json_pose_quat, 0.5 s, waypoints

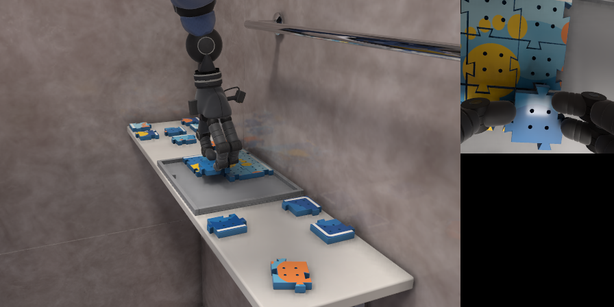R 738 -165 42, 8 -7 -99, 5 -100 8, 39, tips 0 -32 159, 15 23 157, -15 36 162. Base. Camera 392 -1073 403, 36 87 -33, 92 -38 0
{"arm": {"position": [0.738, -0.165, 0.042], "rotation": [0.037, 0.998, 0.026, 0.040], "gripper": 0.039, "thumb": [0.000, -0.032, 0.159], "index": [0.015, 0.023, 0.157], "middle": [-0.015, 0.036, 0.162]}, "base": [0.000, 0.000, 0.000]}

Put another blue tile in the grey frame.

{"arm": {"position": [0.738, -0.165, 0.038], "rotation": [0.039, 0.998, 0.026, 0.040], "gripper": 0.024, "thumb": [0.000, -0.023, 0.155], "middle": [-0.015, 0.021, 0.156]}}
